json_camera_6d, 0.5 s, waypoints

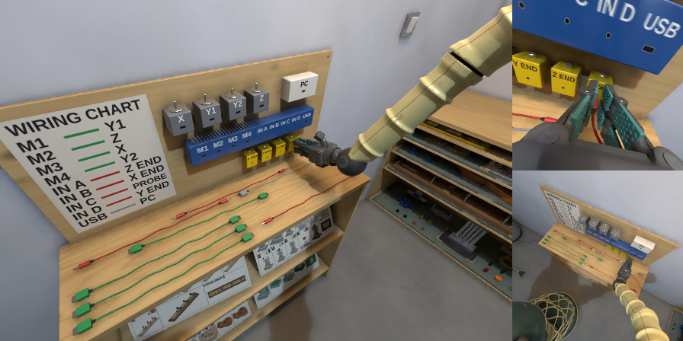R 165 -94 875, -52 -29 80, 84 -35 42, 11. Camera 1387, 1 -77 -64
{"arm": {"position": [0.165, -0.094, 0.875], "rotation": [-0.155, -0.892, -0.426, 0.839, -0.346, 0.419], "gripper": 0.011}}

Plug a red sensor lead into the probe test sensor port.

{"arm": {"position": [0.161, -0.097, 0.880], "rotation": [-0.154, -0.892, -0.426, 0.840, -0.345, 0.419], "gripper": 0.000}}
